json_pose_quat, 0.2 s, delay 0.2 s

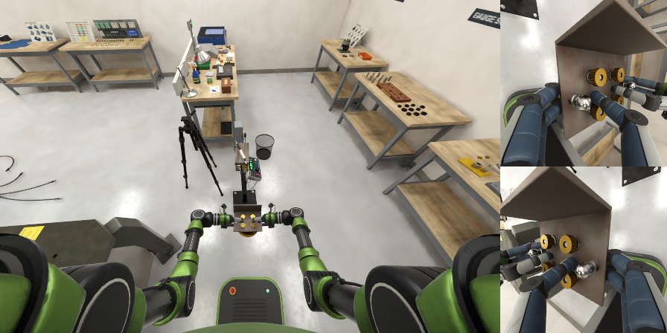R 449 -33 86, 13 62 -78, 7 -79 -61, 24, tips 0 -19 146, 12 26 148, -12 19 146. L 447 65 89, 17 -61 -77, -6 -79 61, 24, tips 0 18 145, 12 -26 149, -12 -19 147. Base. Head 0 52. Camera 114 5 1024, 62 0 -79, 0 -100 0
{"right": {"position": [0.449, -0.033, 0.086], "rotation": [0.326, -0.943, -0.014, -0.072], "gripper": 0.024, "thumb": [0.000, -0.019, 0.146], "index": [0.012, 0.026, 0.148], "middle": [-0.012, 0.019, 0.146]}, "left": {"position": [0.447, 0.065, 0.089], "rotation": [0.323, 0.942, 0.002, 0.092], "gripper": 0.024, "thumb": [0.000, 0.018, 0.145], "index": [0.012, -0.026, 0.149], "middle": [-0.012, -0.019, 0.147]}, "base": [0.000, 0.000, 0.000], "head": [0.001, 0.901]}

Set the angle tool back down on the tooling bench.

{"right": {"position": [0.446, -0.036, 0.090], "rotation": [0.320, -0.944, -0.016, -0.075], "gripper": 0.009, "thumb": [0.000, -0.018, 0.146], "index": [0.012, 0.017, 0.146], "middle": [-0.012, 0.014, 0.146]}, "left": {"position": [0.444, 0.064, 0.094], "rotation": [0.316, 0.944, 0.000, 0.096], "gripper": 0.009, "index": [0.012, -0.017, 0.147], "middle": [-0.012, -0.013, 0.146]}, "base": [0.020, -0.030, -0.106], "head": [-0.001, 0.901]}
